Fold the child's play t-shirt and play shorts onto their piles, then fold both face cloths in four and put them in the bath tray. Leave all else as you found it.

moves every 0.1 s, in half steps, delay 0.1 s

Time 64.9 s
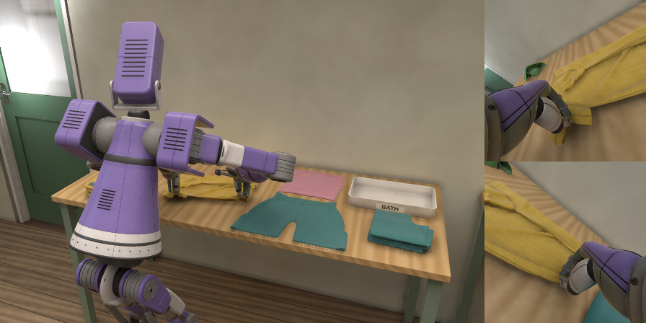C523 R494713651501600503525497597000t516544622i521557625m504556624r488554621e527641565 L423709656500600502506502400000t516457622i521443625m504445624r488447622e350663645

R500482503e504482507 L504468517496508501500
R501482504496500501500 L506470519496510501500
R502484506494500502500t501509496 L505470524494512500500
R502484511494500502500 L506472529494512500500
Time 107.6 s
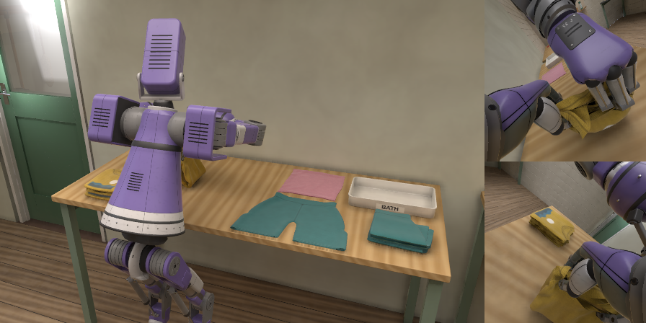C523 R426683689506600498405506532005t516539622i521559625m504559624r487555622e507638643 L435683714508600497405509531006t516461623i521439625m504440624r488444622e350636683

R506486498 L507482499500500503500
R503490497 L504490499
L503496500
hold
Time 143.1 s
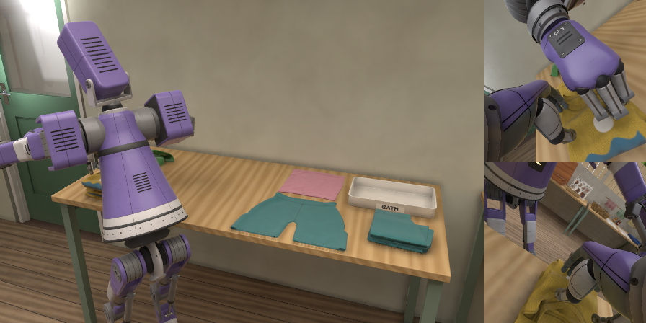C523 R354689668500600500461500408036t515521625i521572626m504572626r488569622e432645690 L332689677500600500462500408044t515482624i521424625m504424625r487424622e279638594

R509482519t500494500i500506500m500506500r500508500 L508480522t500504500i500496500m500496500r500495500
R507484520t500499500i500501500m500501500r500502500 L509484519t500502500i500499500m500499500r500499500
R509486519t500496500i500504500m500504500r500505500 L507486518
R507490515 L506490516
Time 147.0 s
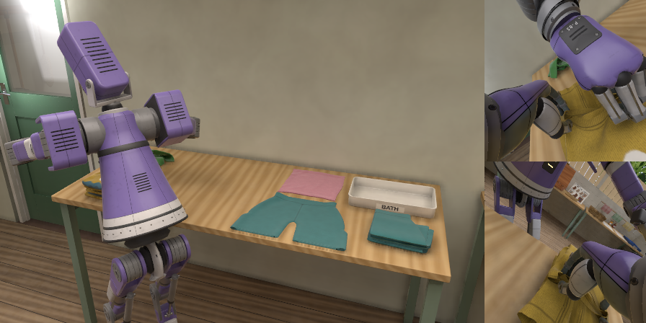C523 R362698681497600493461493408015t516536621i521564624m504568624r488567622e438647688 L338697695499600497462496408015t516464621i521436624m504432624r487434622e291641611

R503500503t500504500i500496500m500496500r500496500 L503500503t500496500i500503500m500503500r500503500
R501500504t500504499i500496500m500496500r500496500 L501500504t500497500m500503500
R501502504t500504499i500496500m500496500r500496500 L501500504t500497500i500503500m500503500r500503500
Rt500504499i500496499m500496500r500496500 Lt500497500i500503500m500503500r500503500
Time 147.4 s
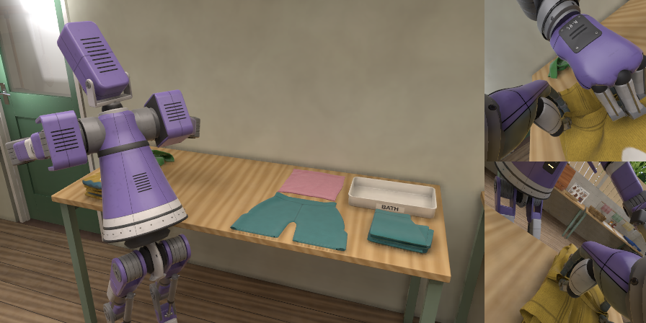C523 R362698682497600493461493408007t516540621i521560624m504564624r488563622e438646688 L338698696499600497462496408007t516460621i521440624m504436624r487437622e291641611

Rr500496499 Lt500497499i500503499m500503499r500503500
Rt500504499i500496499m500497499 Lt500497499i500503499m500503499r500503500
Rr500497500 Lt500497499i500503500m500503500r500503500
Rt500504499m500497499r500498500 Li500503500
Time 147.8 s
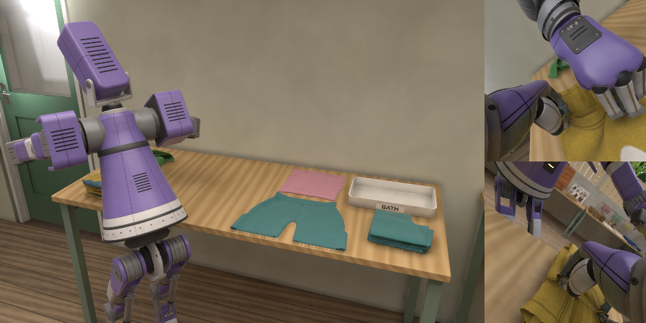C523 R362698682497600493461493408003t516541621i521558624m504561624r488559621e438647688 L339697696499600497462496408002t516458621i521442623m504440623r487441622e291641612

Ri500496499 Lt500497499
Rt500505499r500499500 Lt500496499i500504499m500502500r500502500
Ri500495499r500498500 Lt500495499
Rm500497500
Rt500506498 Li499505498m500502499r500501500
Ri499495498r500498500 Lt500494498r500501500
Rt500507498i499494498m500496499 Lm500503499
R500500500
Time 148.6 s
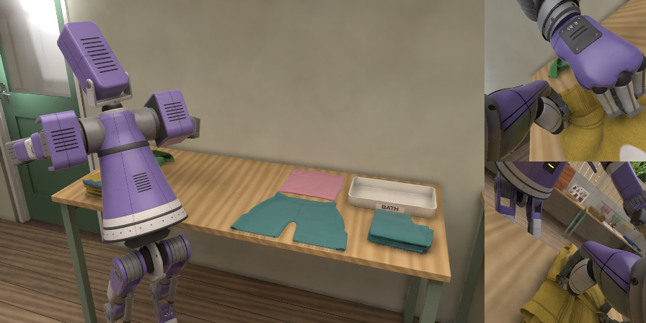C523 R362698682497600493461493408002t516541622i521557624m504559625r487556622e438647688 L339697696499600497462496408000t516457622i520442624m504442624r487445622e291641612

hold
Rt501508497r500499500 Lr500501500
R500498500498500501500i500493498 L500498500
R500492503497500503500 L500494503496500501500
R501488504496500501500 L500490503494500502500
R502486506494500502500m501496499r500499499 L501486504494500502500
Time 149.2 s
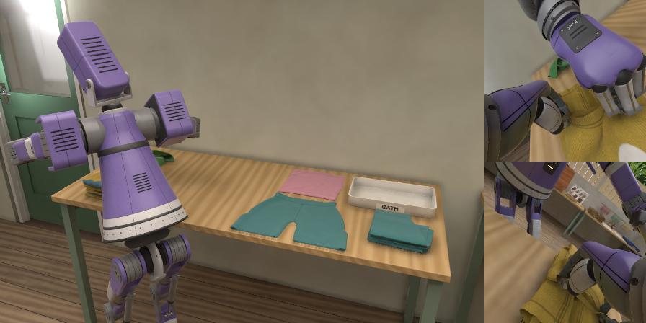C523 R362697683497600492462491408001t516542622i521557625m504559625r487555622e438646689 L338697696498600495462495408000t516457622i520442624m504443624r487446622e292640612

R502484506494500502500 L501486504494500502500
R504484507494500502500 L501486504493500504500
R502484509493500504500 L502488506491500505500
R505488512491500502500 L502488509491500505500
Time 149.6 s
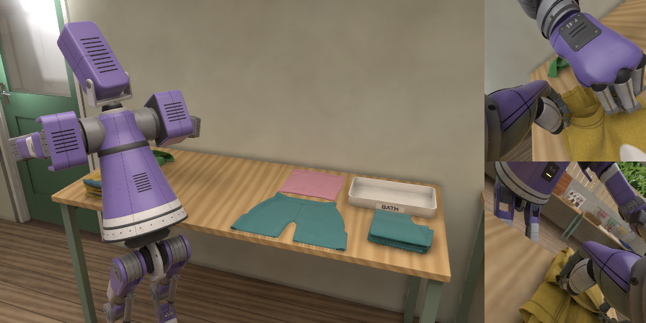C523 R363693684495599488462487409001t516541622i521557625m504558625r487554621e439646689 L339694697496599491462490408000t516457622i520442624m504443624r487446622e293638615

R505492515490500503500 L502490509490500503500i500506499
R506494516491500505500 L503492510490500503500
R509496519491500505500 L505494515491500505500
R508496522490500503500 L507494520491500505500t501493498i500506498r500501500
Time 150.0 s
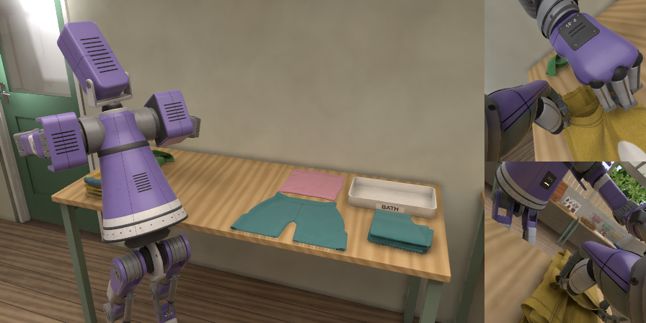C523 R364691686492598481462479410001t516541622i521557625m504558625r487554621e438646689 L339692698493598483462482409000t516458622i520443625m504443624r487446622e297635620

R510496523491500502500 L508494522490500503500m500502500
R510496523493500504500 L508494522490500503500
R510498523493500504500 L508498525491500505500t500492497i500507497m500503499
R508502522491500502500 L510500523491500505500i500507498
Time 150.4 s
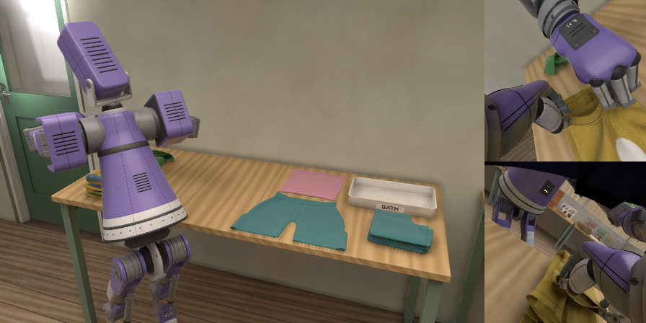C523 R365690691489596474463472411001t516542622i521557625m504558625r487554621e437646689 L340690703490596475463474411000t516458622i521443625m504443625r487447622e304633626

R507506520494500502500 L508502522493500504500r500501500
R506510516494500502500 L507506520493500504500
R507512515494500502500 L507510518493500504500
R506516516496500501500 L506514516495500504500
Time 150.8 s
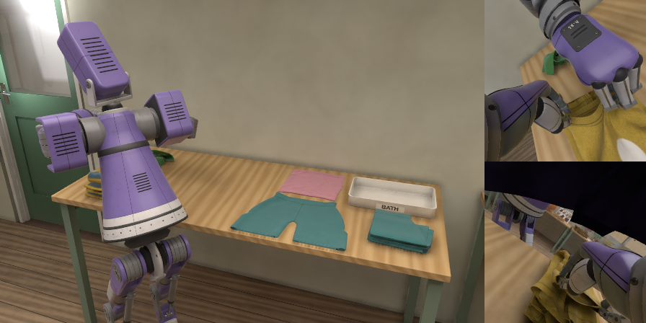C523 R367691695487594469464466413001t516542622i521558625m504558625r487554621e435647689 L342691707488594469464467413000t516458622i521443625m504444624r487447622e313631632

R505516515496500501500 L505516515497500503500i499507497
R502514511 L503518513497500503500
R504510507498500501500 L505512509
hold
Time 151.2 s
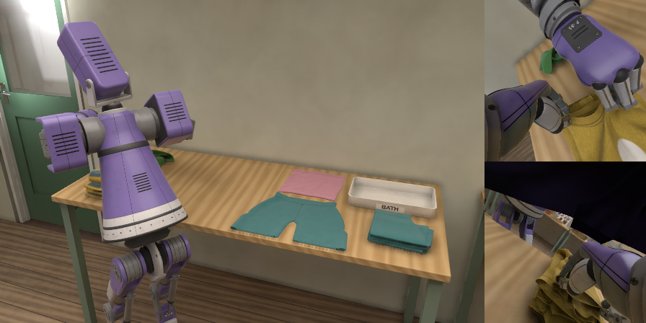C523 R368694698486593465464463414001t516542622i521558625m504558625r487554621e431648689 L343694710486593466464463414000t516458622i521443625m504444624r487448622e322632636

L501500502500500500500
hold
hold
hold
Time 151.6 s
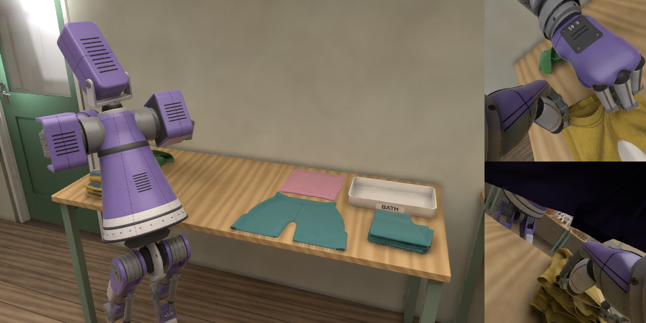C523 R368695699485593465464462415001t516542622i521558625m504558625r487554621e431648689 L344695711486593465464462414000t516458622i521443625m504444624r487448622e324632636

hold
R500504503 L498504501
R500508506502500499500 L500508503
R501506507507500496500t500504499i500495499m500498499r500502501 L503508503507500496500t500496499i500505499m500501500r500498500
R502502506516500494500t499497501i500500499m500501500r500505501 L504504505516500494500t500503501i500500499m500498501r500494500
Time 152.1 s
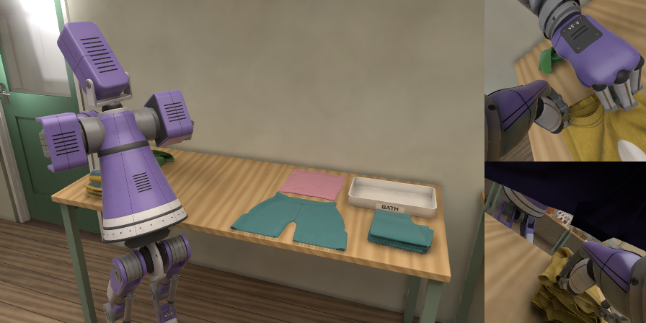C523 R368696699486593466464463414001t516542622i521558625m504558625r487554621e430648689 L344696711486593466464463414000t516458622i521443625m504444624r487448622e324632637

R502500506522500492500t499486502i500509500m500508500r500509500 L501502507523500490500t499514502i500492500m500490501r500486500e449510478
R504498507525500489500t499492502i500504501m500502500r500506500 L504500507526500488500t499509502i500497501m500496501r500494500
R506498510525500489500t499489501i500508501m500506500r500509500e521478509 L505496509525500489500t499512501i500492501m500493500r500492500
R508498512523500490500t500489500i500509500m500509500r500511500 L505496512522500489500t500511500i500491500m500491500r500491500
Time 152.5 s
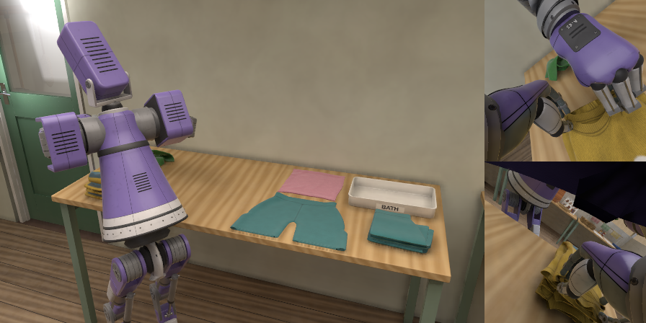C523 R369696702493598482462481409016t515532625i521563626m504563625r487562622e434645689 L345696714493598483462481409015t515468624i521438626m504437626r487438622e315634632

R506492513519500491500t500488500i500511500m500512500r500511500 L506492513519500491500t500512500i500488500m500488500r500489500
R503486513516500494500r500508500 L506486513516500494500i500491500r500491500
R501474507512500495500t500496500i500503500 L502476509513500494500m500496500
R500464500509500495500t500500499i500500499m499500500r500501500 L500466500509500495500t501500500i500500499m500501500r500499500
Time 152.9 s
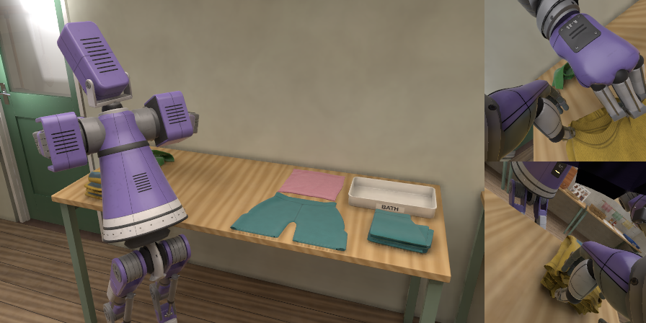C523 R371694705498600496462496408039t515520625i521574626m504574625r487574622e437642691 L346694717498600496462496408039t515480625i521426626m504426626r487426622e309637629

R495468494t500500499 L498470491506500498500t501500500i500501500m500501500
R492480488t500501500m500499500 L498480486502500499500
R491484484500500500500 L496484483
R490482482t500499501i500501501 L496482480
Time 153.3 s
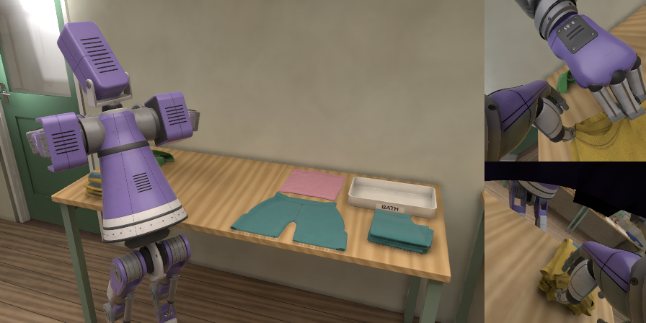C523 R370688703500600500462500408038t515520624i521573625m504574625r487574622e438639692 L346688715500600500462500408038t515480625i521427625m504427626r487426622e305636626

R489480481t500504499i500498500m500498499 L495482476
R487480479t500501500i500499500m500499500r500499500 L496480474t500499500r500501500
R488480476 L495482473
R488482474 L494484471i500501500m500501500e473486481
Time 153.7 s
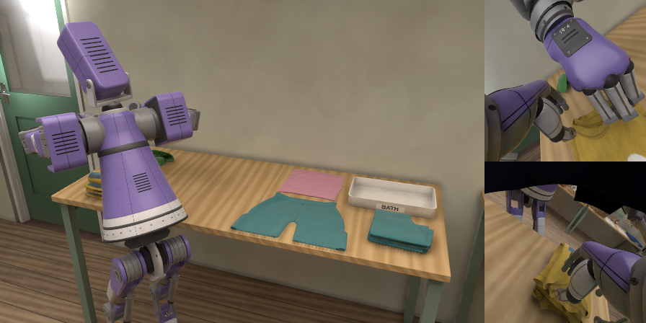C523 R367684699500600500461500408035t515522624i521573625m504572625r487574622e438638692 L345684710500600500462500408038t516480625i521427625m504427626r487426622e300634623

R486486472 L493486467
R484488469 L491486465
R483492468 L487490464
R483496465 L483494462
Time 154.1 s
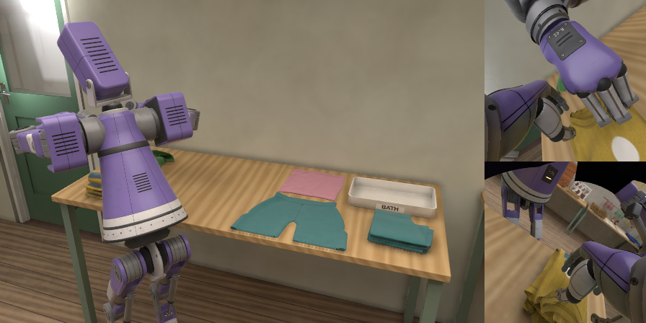C523 R364680692500600500461500408036t515521624i521573625m504573625r487573622e437638692 L343681702500600500462500408037t516479625i521428625m504428626r487427622e294632618

R483500459e497500500 L482498458
R483500456 L482500455
R483500456 L481502453
R482504455 L481504453
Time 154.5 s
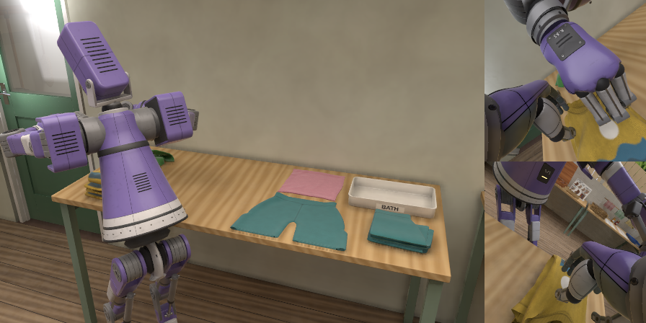C523 R360680683500600500461500408036t515521624i521573625m504573625r487573622e437638692 L339680693500600500462500408036t516479625i521428625m504428626r487427622e287632610

R482506458 L482504455
R481506463 L483506459
R486506472 L487506469
R492510478 L490508477
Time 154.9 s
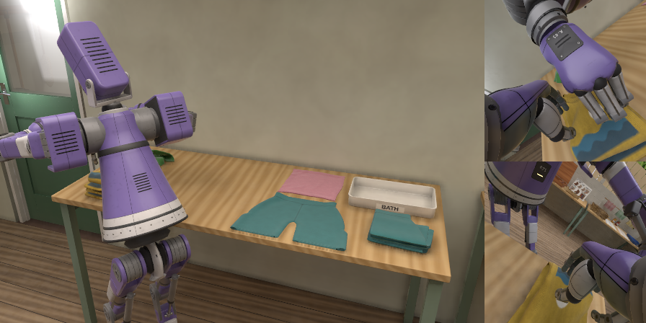C523 R356681674500600500461500408036t515521624i521573625m504573625r487573622e434640691 L335681683500600500462500408036t516479625i521428625m504428626r487427622e282633602

R493520482 L493516482
R495528485 L494528487
R497534490 L494536490e498510489
R496538493 L495540491
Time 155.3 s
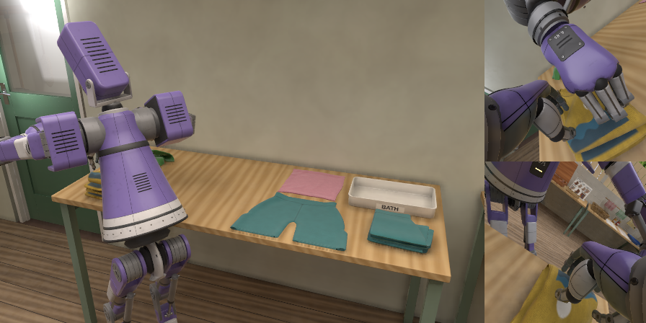C523 R355686671500600500462500408036t515521624i521573625m504573625r487573622e433643691 L334686680500600500462500408036t516479625i521428625m504428625r487427622e280635597

R498540494 L496540495
R499536496 L499536498
R502530499 L502532499
R500524500 L502528499
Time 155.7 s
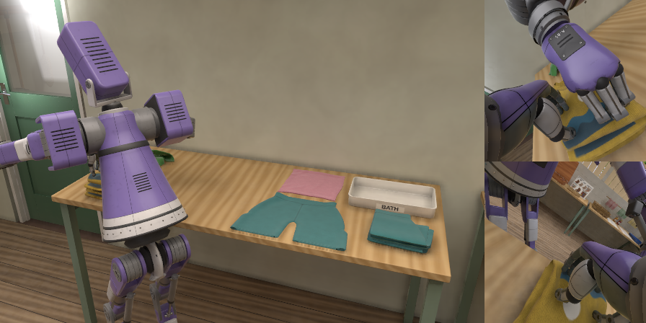C523 R354694670500600500462500408036t515521624i521573625m504573625r487573622e433647689 L333694679500600499462500408036t516479625i521428625m504428625r487427622e280638596

R500522500 L500526500
R500520500 L498520501
R500512500 L498512501t499500500
R500506500
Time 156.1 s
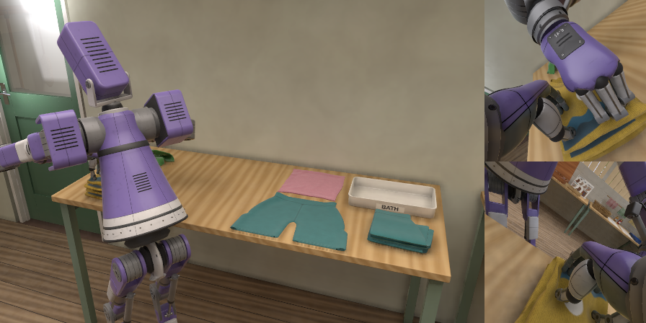C523 R354698670500600500461500408036t515521624i521573625m504572625r487573622e433649688 L333698679500600500462500408036t516479624i521428625m504428625r487427622e281641596

Li500499500m500499500
hold
Ri500499501
R501502502 Lm500498500
R500494500 L499494498
R498484501i499500500e501488507 L499484498
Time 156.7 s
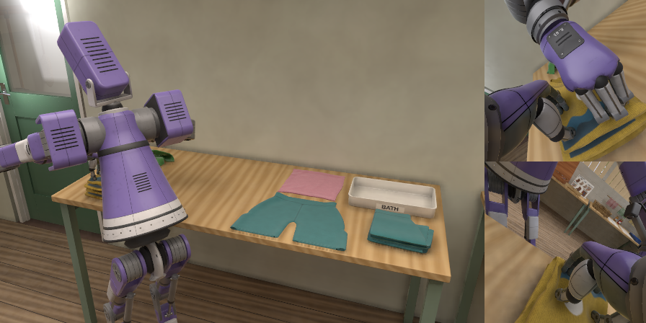C523 R354698670500600500461500408036t515521624i521572626m504572625r487573622e433649688 L333698679500600500462500408036t515479625i521428625m504428625r487427622e281641595

R498472501e501482507 L498474501m500499501
R500464500e501482507 L498466501m500500501
R500460500 L500460500m500501500
R500460500i501500500 L502458499
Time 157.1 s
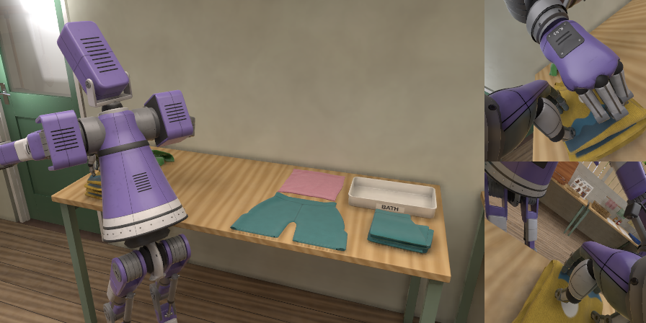C523 R354692670500600500462500408036t515521624i520572626m504572625r487573622e433646689 L333692679500600500462500408037t515479624i521427625m504427626r487427622e280639596

R500458500 L500456500
R500458500 L500460500
R500460500 L498460501e495476504
R502464499 L500462503e495474504
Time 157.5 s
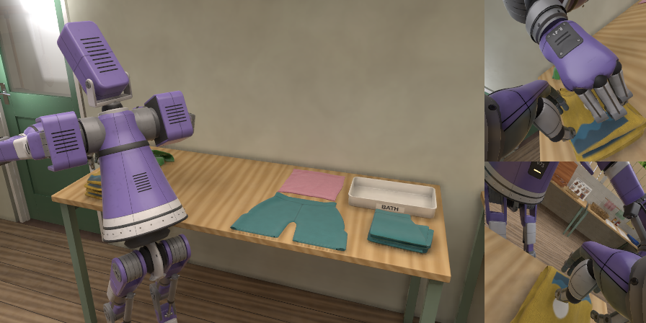C523 R354683670500600500462500408036t515521624i521572626m504572625r487573622e433642691 L333683679500600500462500408036t515479624i521427625m504427625r487427622e279635596

R500470500 L500468500e497480503
R500476500 L500476500e496486501
R500486500 L500486500
hold
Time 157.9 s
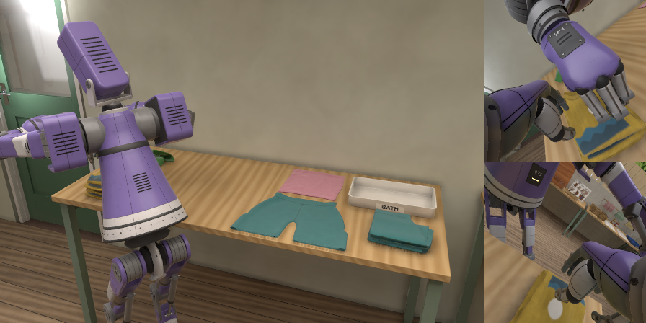C523 R354676670500600500461500408036t515521624i521572626m504572625r487573622e432639692 L333677679500600500462500408036t515479625i521427625m504427625r487427622e278630597

hold
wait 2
B499498498
B497496494
B495493490
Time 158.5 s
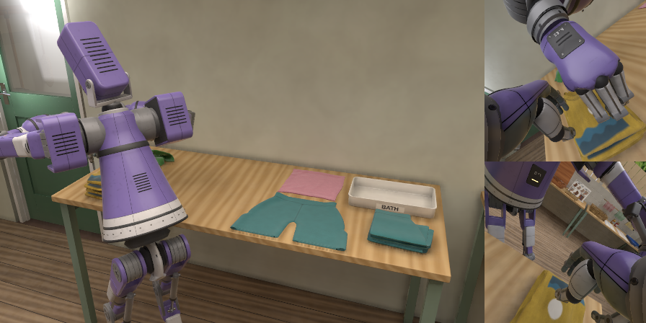C523 R355676670500600500461500408036t515521624i521572626m504572625r487573622e433639692 L333676679500600500461500408036t515479624i521427625m504427625r487427622e279630597

B493489486
L500500500 B491486482
B489484479
B486481475
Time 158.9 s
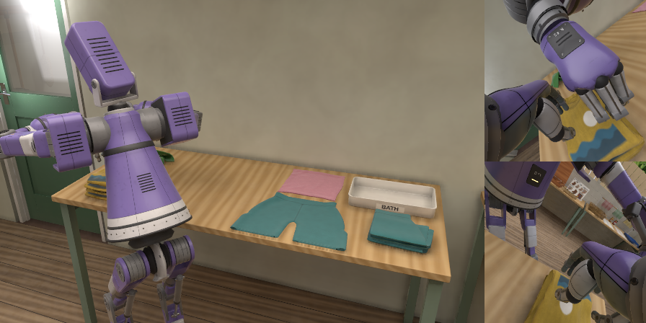C523 R364676671500600500458500409036t515521624i521572626m504572625r487573622e442639690 L343676681500600500458500409036t515479625i521427625m504427625r487427622e285630602

B484479472
B483476469
B482474466
B480472463
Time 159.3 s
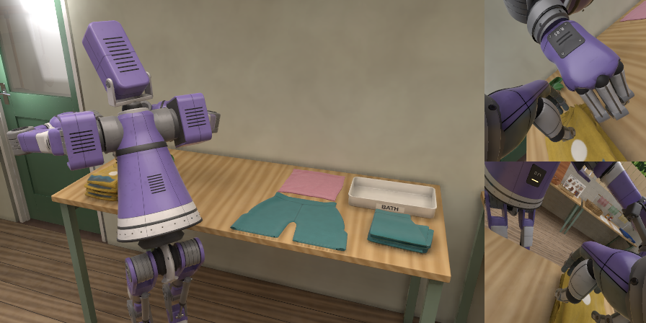C523 R383676673500600500450500413036t515521624i521572626m504572625r487573622e463639685 L363676685500600500450500413036t515479625i521427625m504427625r487427622e298630611

B478470459
B477468457
B476467455
B475466455
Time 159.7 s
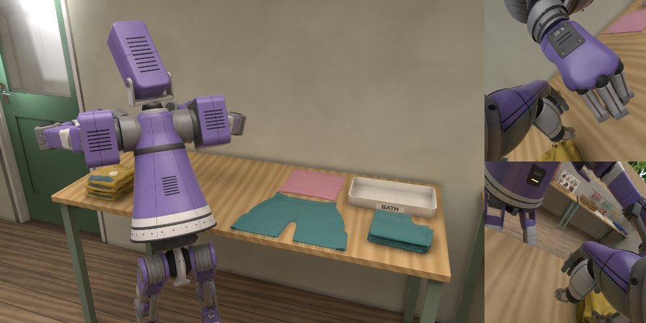C523 R411676673500600500440500420036t515521624i521572626m504572625r487573622e492639675 L393676687500600499440500420036t515479625i521427625m504427625r487427622e319630621

B474465453
B473464451
B473464451
B473463450
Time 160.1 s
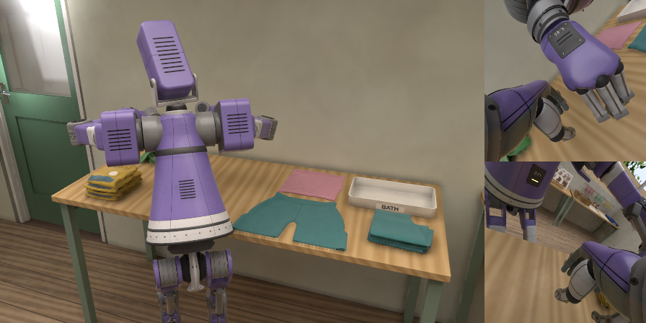C523 R444676668500600500429500430036t515521624i521572626m504572625r487573622e524639659 L428676685500600499429499430036t515479624i521427625m504427625r487427622e346630631

B473462449
B473462450
B472463450
B472463450
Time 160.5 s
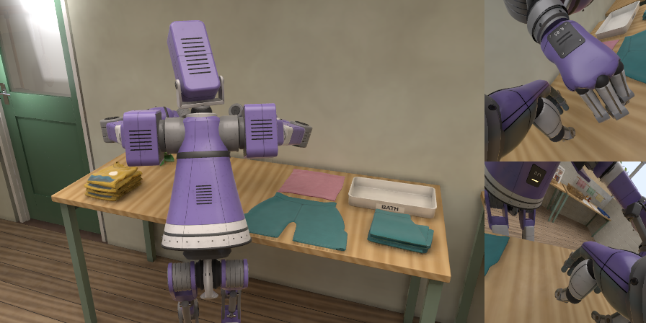C523 R478676659500600500419500442036t515521624i521572626m504572625r487573622e556639637 L464677677500600500419499442036t515479624i521427625m504427625r487427622e375630636

B473464451
B475465453
B476467455
B476467456
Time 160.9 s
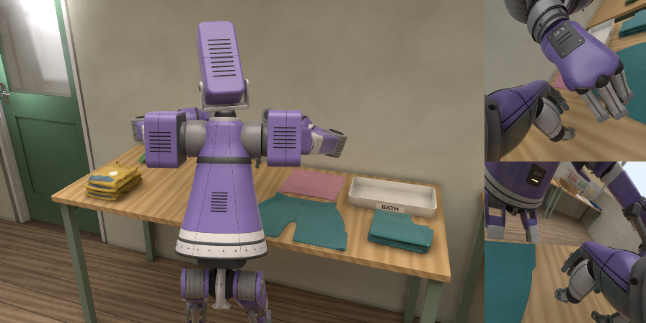C523 R509676643500600500411500455036t515521624i521572626m504572625r487573622e582639610 L498676664499600500411499454036t515479624i521427625m504427625r487427622e403630637

B477468458
B479471461
B481474465
B483476468
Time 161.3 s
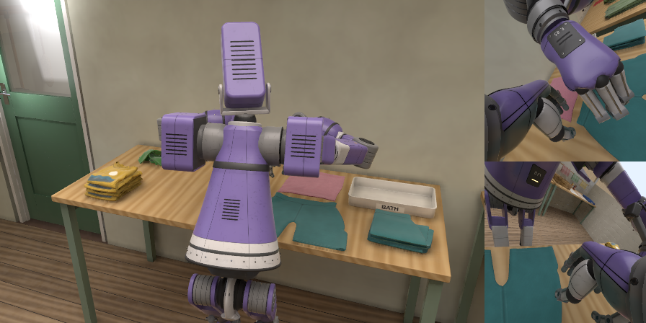C523 R534676627500600500406499467036t515521624i521572626m504572625r487573622e602639585 L526676649499600500406499466036t515479625i521427625m504427625r487427622e428630635

B484477470
B486480473
B488483477
B490485481
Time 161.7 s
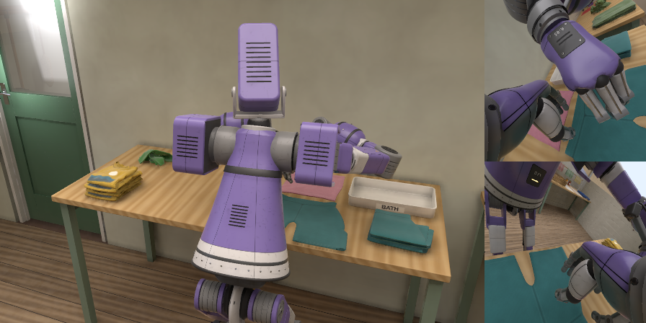C523 R550676613500600500403499475036t515521624i521572626m504572625r487573622e614639565 L544676636499600500403499475036t515479624i521427625m504427625r487427622e446630631

B492488485
B494491488
B496494492
B498497496
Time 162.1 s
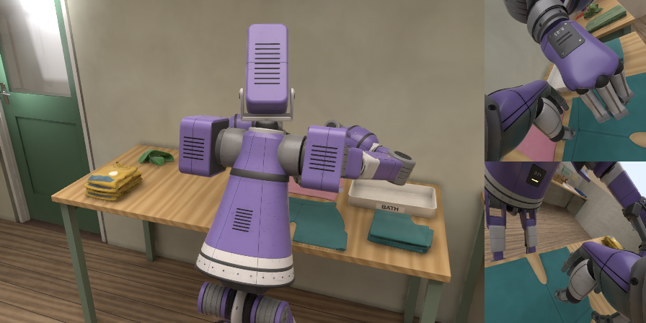C523 R558676606500600500402500480036t515521624i521572626m504572625r487573622e620639554 L553676629499600500402499480036t515479625i521427625m504427625r487427622e455630628

hold
hold
hold
hold
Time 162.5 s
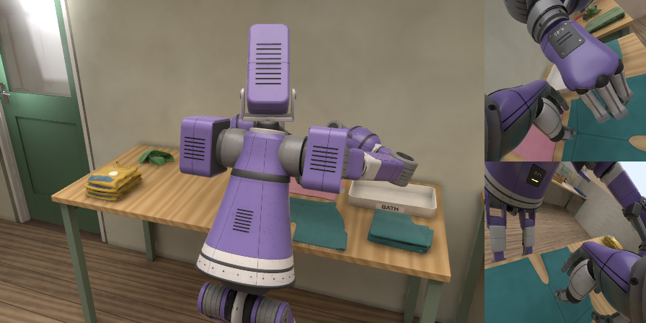C523 R559676605500600500402500481036t515521624i521572626m504572625r487573622e620639552 L554676628500600500402500481036t515479625i521427625m504427625r487427622e456630628

R499500498 L500500500
R485502495500504500500 L497502505500504500500
R469502492500510500500 L494504511500510500500
R460502490500512500500 L492504515500512500500
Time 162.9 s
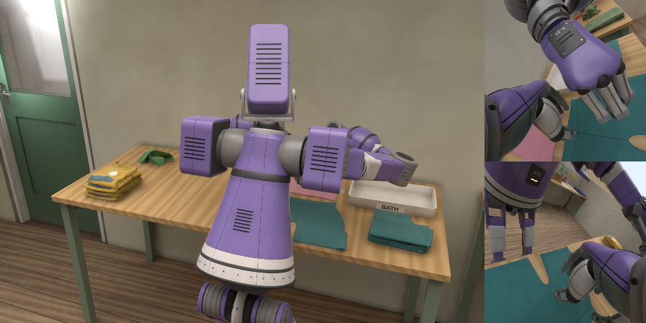C523 R558677604500600500402500482036t515521624i521572626m504572625r487573622e620640552 L554677628500600500402499482036t515479625i521427625m504427625r487427622e456630628

R455504488500514500500 L490504516500514500500i500501500r500501500
R453508488500516500500 L489508518500516500500
R448510489501516502500 L489510520500518500500
R444512490501516502500 L487514522500518500500
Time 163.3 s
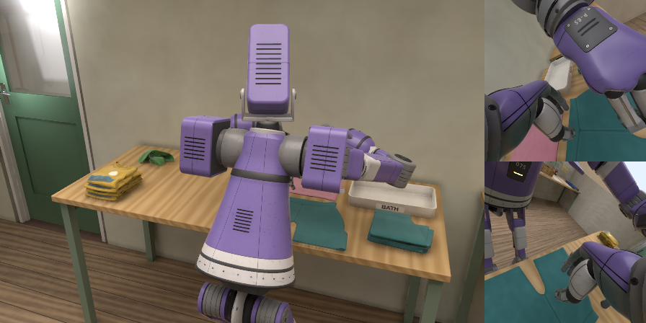C523 R548678602500600500400500493036t515521624i521572626m504572625r487573622e619641553 L552678632500600500400500493036t515479625i521428625m504427625r487427622e454630628

R443512489500516500500 L486516520500520500500
R440514488500518500500 L486518520500520500500
R439518487501518502500 L486522523500520500500t500499500m500501500
R438520490501518502500 L486524523500522500500
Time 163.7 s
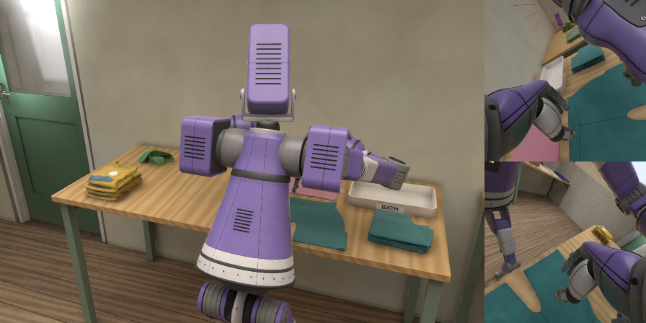C523 R535680599500600500400500506036t515521624i521572626m504572625r487573622e616645556 L549681636500600500400500508036t515479624i521428625m504427625r487428622e453632627

R438520493500518500500e473518524 L486526523500524500500
R439522497500518500500e470518523 L486526523500524500500
R441526498501516502500e466524522 L483530523500524500500
R439528500501516502500 L483530523500524500500
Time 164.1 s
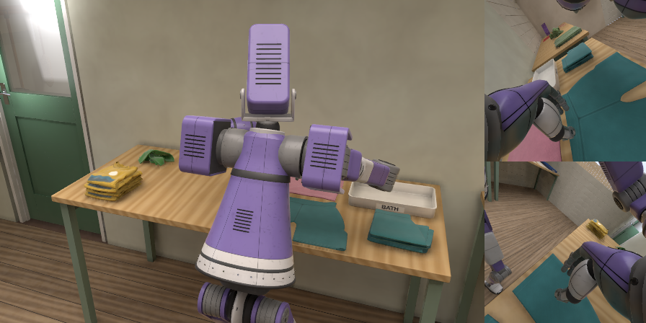C523 R522685598500600500402500520036t515521624i521572626m504572625r487573622e610649561 L546687641500600500403500525035t515478625i521428625m504428625r487428622e454635626

R439528503500516500500 L484528522500522500500
R436532505500516500500 L483530523500524500500
R437536507500516500500 L480534523500526500500
R438538508501514502500 L480536523500526497500
